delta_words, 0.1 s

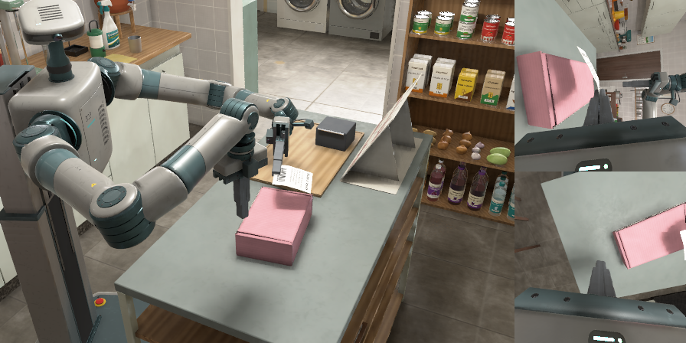R -48 775 1070, 0 100 0, 75 0 66, 0. L 44 820 1330, -13 29 -95, -1 -96 -30, 0. Base. Camera 992, -1 52 85, 100 1 0

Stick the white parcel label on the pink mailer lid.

R right 4 down 1 away 6 L left 24 down 3 near 48 tipnear 6 cw 9 close 1 B500500500
